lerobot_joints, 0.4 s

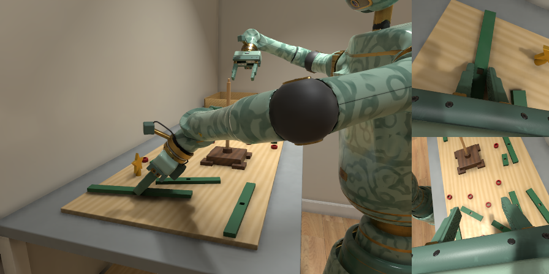R joints 102 88 -70 94 -85 111 -98, 448 -419 257, 17 66 -73, 97 -26 0, 70. L joints 96 36 -102 91 -157 65 57, 687 183 34, 68 -1 -73, -2 -100 -1, 23. Torso joints 227. Base. Camera 456 823 341, 11 -96 -26, -99 -12 0
{"right_j1.pos": 102.3, "right_j2.pos": 88.3, "right_j3.pos": -70.0, "right_j4.pos": 93.6, "right_j5.pos": -85.1, "right_j6.pos": 111.0, "right_j7.pos": -98.1, "right_grip.pos": 64, "left_j1.pos": 96.1, "left_j2.pos": 35.7, "left_j3.pos": -101.6, "left_j4.pos": 91.1, "left_j5.pos": -157.5, "left_j6.pos": 65.4, "left_j7.pos": 56.5, "left_grip.pos": 21, "t1.pos": 227.3, "forward.pos": 0.0, "left.pos": 0.0, "turn_left.pos": 0.0}

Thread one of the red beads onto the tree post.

{"right_j1.pos": 95.0, "right_j2.pos": 100.9, "right_j3.pos": -77.0, "right_j4.pos": 98.1, "right_j5.pos": -77.0, "right_j6.pos": 99.4, "right_j7.pos": -104.5, "right_grip.pos": 37, "left_j1.pos": 100.3, "left_j2.pos": 37.4, "left_j3.pos": -100.4, "left_j4.pos": 96.9, "left_j5.pos": -153.0, "left_j6.pos": 66.5, "left_j7.pos": 50.7, "left_grip.pos": 0, "t1.pos": 227.3, "forward.pos": 0.0, "left.pos": 0.1, "turn_left.pos": 0.0}
